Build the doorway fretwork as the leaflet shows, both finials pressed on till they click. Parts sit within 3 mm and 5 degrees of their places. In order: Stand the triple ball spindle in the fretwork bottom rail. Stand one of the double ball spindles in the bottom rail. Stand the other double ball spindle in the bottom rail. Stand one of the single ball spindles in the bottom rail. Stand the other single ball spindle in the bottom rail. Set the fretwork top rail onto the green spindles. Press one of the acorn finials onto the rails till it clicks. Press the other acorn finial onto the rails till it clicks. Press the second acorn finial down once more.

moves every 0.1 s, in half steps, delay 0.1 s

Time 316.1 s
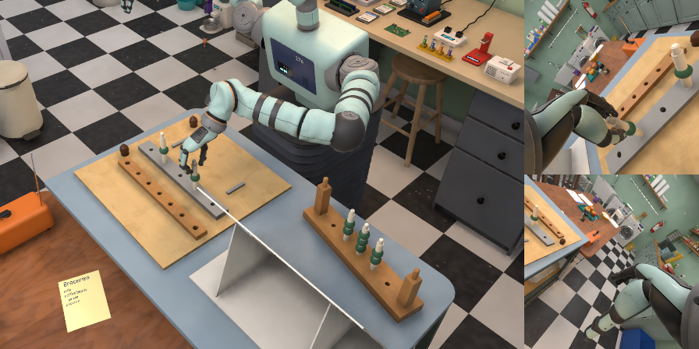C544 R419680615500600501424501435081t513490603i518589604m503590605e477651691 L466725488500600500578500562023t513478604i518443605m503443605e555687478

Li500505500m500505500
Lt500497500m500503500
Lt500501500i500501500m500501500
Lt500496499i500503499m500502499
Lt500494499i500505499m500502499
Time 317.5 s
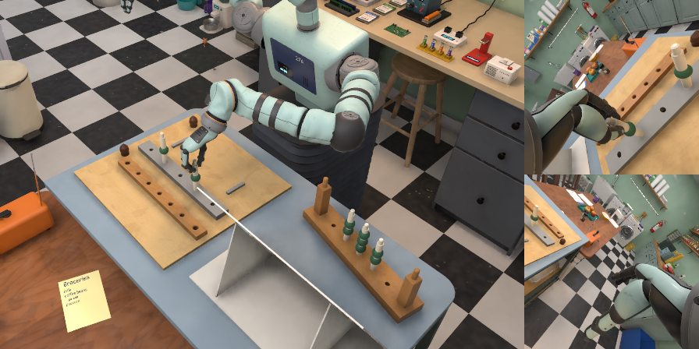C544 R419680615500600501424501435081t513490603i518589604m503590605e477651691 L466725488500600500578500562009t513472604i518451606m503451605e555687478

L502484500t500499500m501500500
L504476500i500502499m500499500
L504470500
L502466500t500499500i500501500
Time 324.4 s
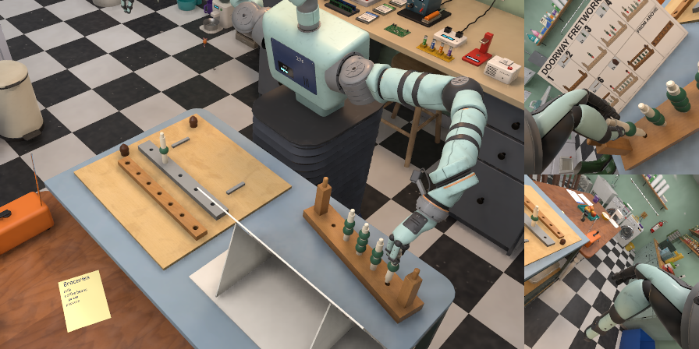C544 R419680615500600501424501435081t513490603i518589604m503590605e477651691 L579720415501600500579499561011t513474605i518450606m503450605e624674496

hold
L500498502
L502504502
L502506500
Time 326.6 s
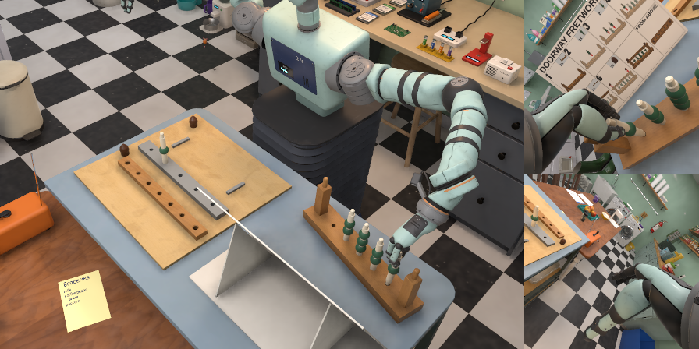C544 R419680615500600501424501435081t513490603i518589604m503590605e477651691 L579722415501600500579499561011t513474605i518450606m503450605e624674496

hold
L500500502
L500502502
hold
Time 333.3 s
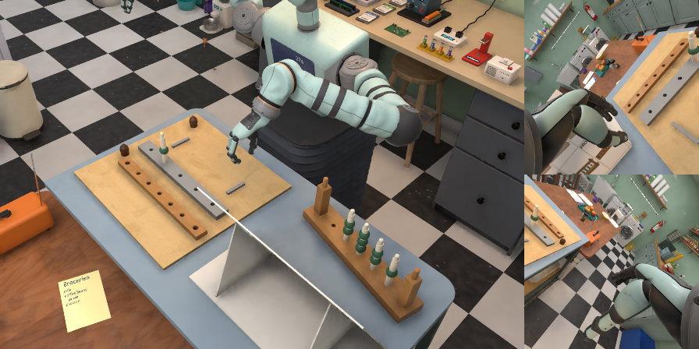C544 R419680615500600501424501435081t513490603i518589604m503590605e477651691 L495704477501600501580499560030t512482605i518439606m503440605e583681477

L429502552
L431500550500502502500
L434496549
L436494549
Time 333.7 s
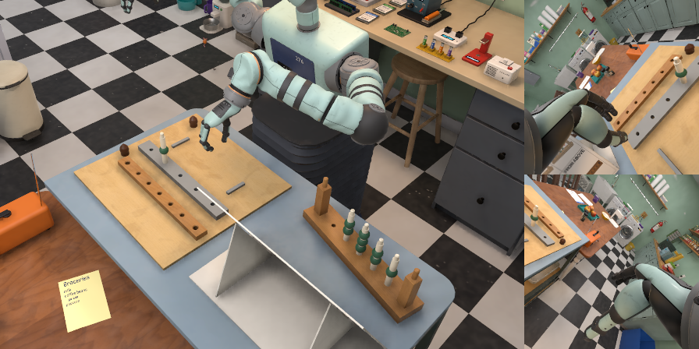C544 R419680615500600501424501435081t513490603i518589604m503590605e477651691 L478705489501600501581499559030t512482605i518439606m503440605e565680477

L438494549
L438492549
L440496547
L442498545
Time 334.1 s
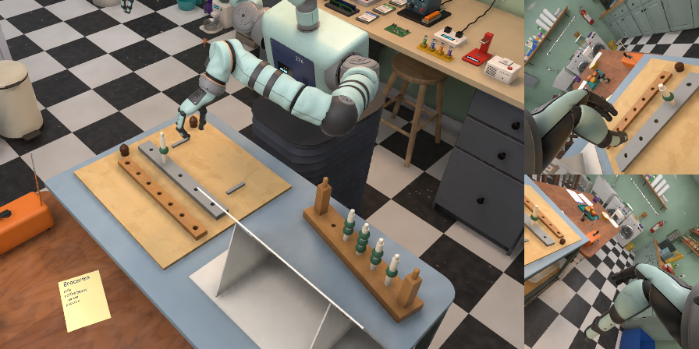C544 R419680615500600501424501435081t513490603i518589604m503590605e477651691 L464704500501600501581499559030t512482605i518439606m503440605e548678483

L446498541
L450496539
L454498534
L460506530500502502500
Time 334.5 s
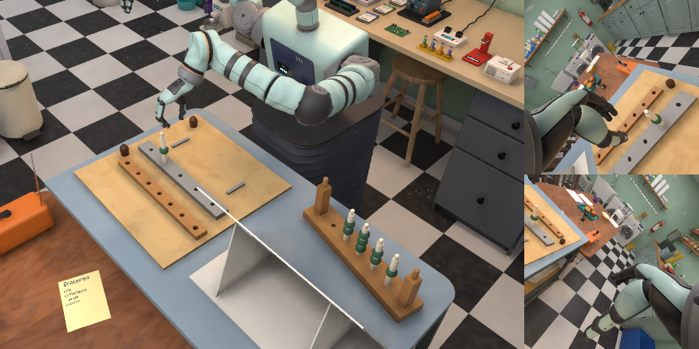C544 R419680615500600501424501435081t513490603i518589604m503590605e477651691 L451704509501600501581499559030t512482605i518439606m503440605e535677490

L469516522
L481526513
L492534506
L498536504
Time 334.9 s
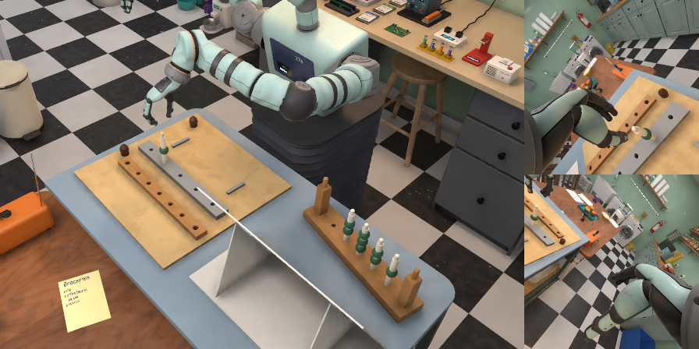C544 R419681615500600501424501435081t513490603i518589604m503590605e477651691 L443708514501600501581499558030t512482605i518439606m503440605e528679495

L502532502
L504524500
L504512500
hold
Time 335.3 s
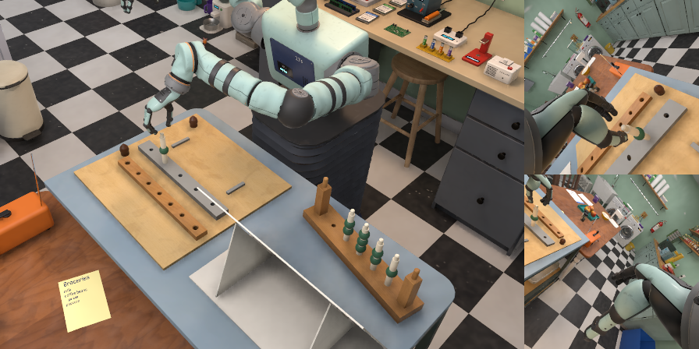C544 R419680615500600501424501435081t513490603i518589604m503590605e477651691 L442716515500600501581499558030t512482605i518439606m503440605e527683494

hold
hold
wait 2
L506498498
L506498496
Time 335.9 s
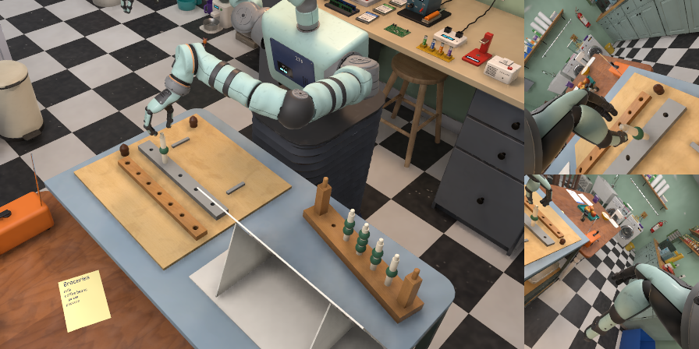C544 R419680615500600501424501435081t513490603i518589604m503590605e477651691 L442716515500600501581499558030t512482605i518439606m503440605e527684494

hold
hold
hold
L502504502t500497499i500501499m500501500
L502512502t501493499i500504499
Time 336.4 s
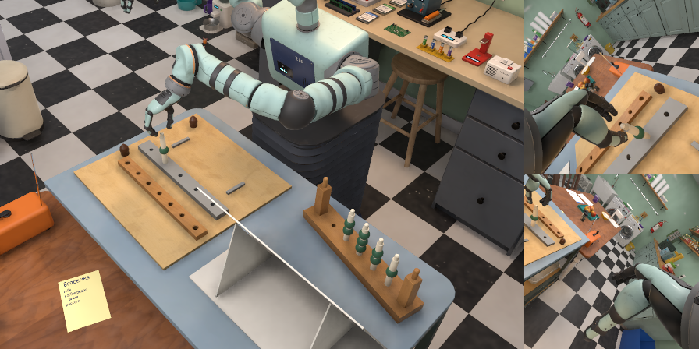C544 R419680615500600501424501435081t513490603i518589604m503590605e477651691 L443716514500600501581499558030t512482605i518439606m503440605e528684494

L502518502t500497500i500503500m500502500
L502522500t500498500i500501500m501500500
L502522500t500495499i500503500m501502500
L504518500t500499500i500501500m501500500
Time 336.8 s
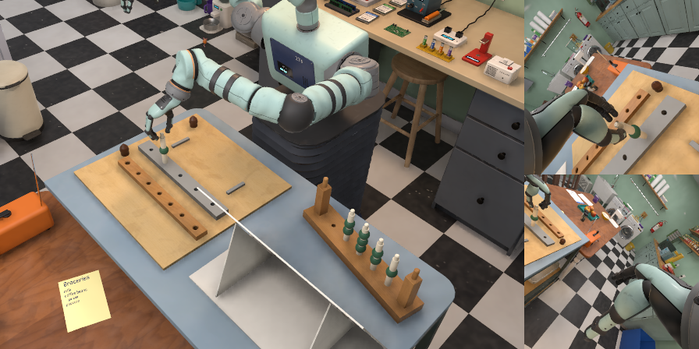C544 R419680615500600501424501435081t513490603i518589604m503590605e477651691 L442721515500600501581499558024t513478604i518442605m503441605e527686493

L504516500t500496499i500502500m500502500
L504512500t500503500i500499500
hold
Lt500503501
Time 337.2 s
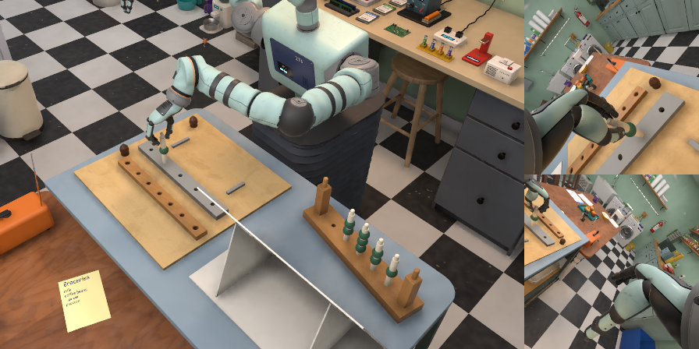C544 R419680615500600501424501435081t513490603i518589604m503590605e477651691 L442725515500600501581499558019t513475604i518444605m504442605e528689493

hold
hold
Lt500495500i500504500m500505500
Lt500494500
Li500504500m500505500
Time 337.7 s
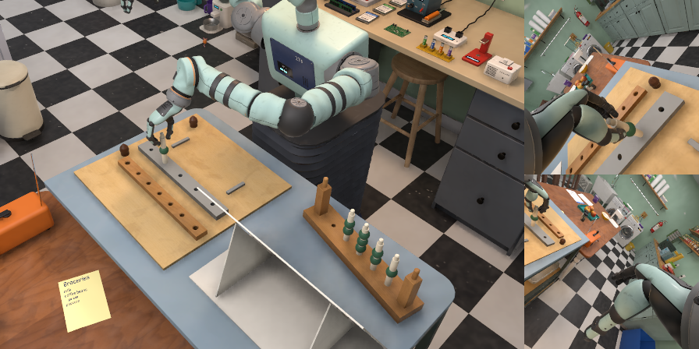C544 R419680615500600501424501435081t513490603i518589604m503590605e477651691 L443725515500600501581499558018t513476605i518445605m504445605e528689493

Lt500497500i500504500m500503500
Lt500496499i500502500m500501500
Lt500493498i500504499m500502499
Lt500494498i500503499
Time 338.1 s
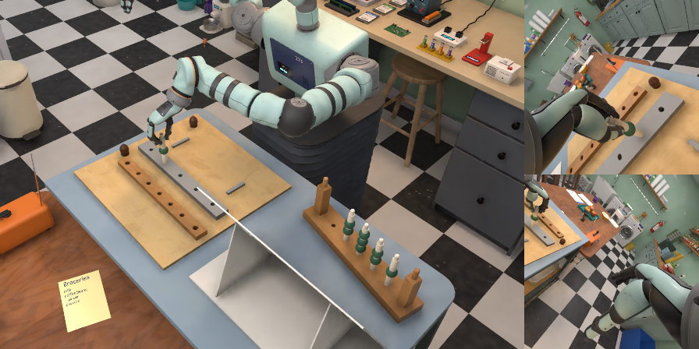C544 R419680615500600501424501435081t513490603i518589604m503590605e477651691 L443725515500600501581499558011t513472604i518448605m504449605e528689493

Lt500496499
hold
hold
L504488500t501496499
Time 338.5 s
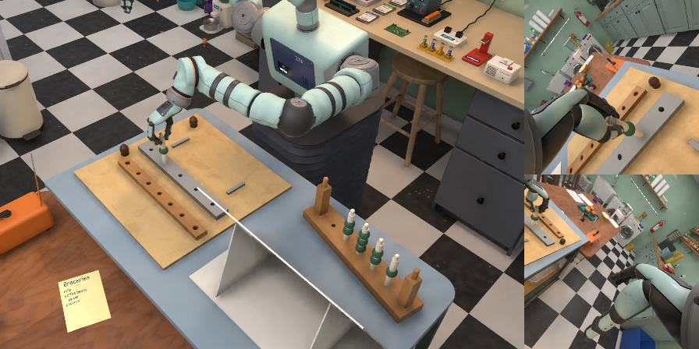C544 R419680615500600501424501435081t513490603i518589604m503590605e477651691 L442725515500600501581499558010t512471604i518448605m504449605e528689493

L506478500
L506472500
L504468500
L504464500
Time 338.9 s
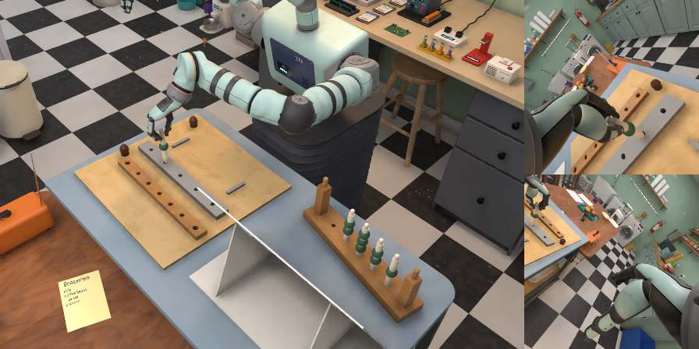C544 R419680615500600501424501435081t513490603i518589604m503590605e477651691 L443721515500600501581499558010t513471604i518448605m504449605e528687493

L504460500t501495499
L504458502i499503499
L504454502
L504450502
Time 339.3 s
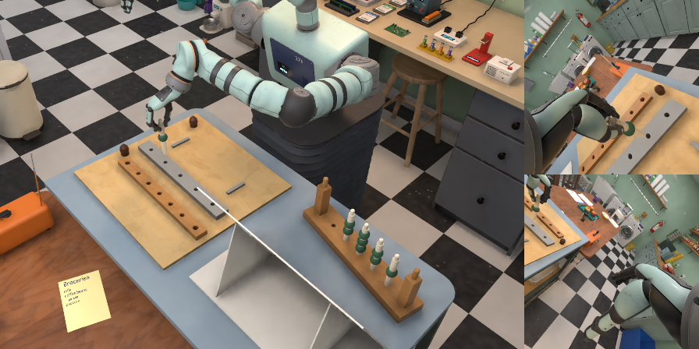C544 R419680615500600501424501435081t513490603i518589604m503590605e477651691 L443713515500600501581499558009t513471604i518448605m504449605e528682494

L504446500500502500500i500504499m500502500
L504446500
L504444498
L506442498t500495499
